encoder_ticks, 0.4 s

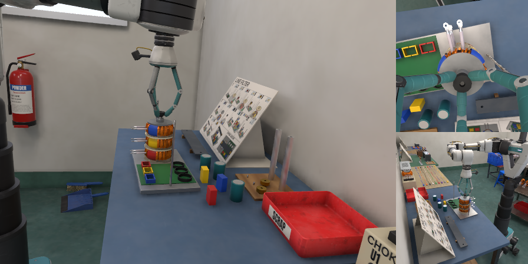R joints 84 43 -84 105 -95 92 -154, 470 -116 167, 0 0 -100, 82 58 0, 21, tips 0 -16 198, 15 8 199, -16 9 199. Torso joints 411. Base. Camera 97 -971 373, 50 82 -27, 86 -50 9
3001,2536,1093,3238,969,3100,297,21,0,-16,198,15,8,199,-16,9,199,411,0,0,2048

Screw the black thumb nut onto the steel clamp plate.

2995,2537,1101,3239,966,3105,552,6,0,-2,193,-5,-2,191,7,-3,189,411,0,0,2048
